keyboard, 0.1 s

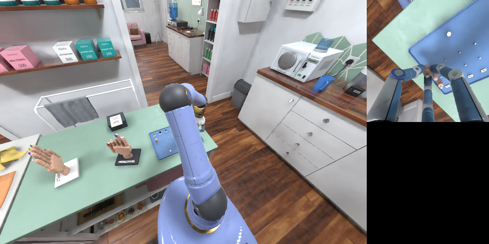R 92 651 540, 0 100 1, -79 -1 62, 13, tips 0 -15 147, 12 7 147, -13 8 147. Base. Camera 731, 0 72 69, 100 0 0

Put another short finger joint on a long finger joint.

> a19 r11 s9 e1 x13
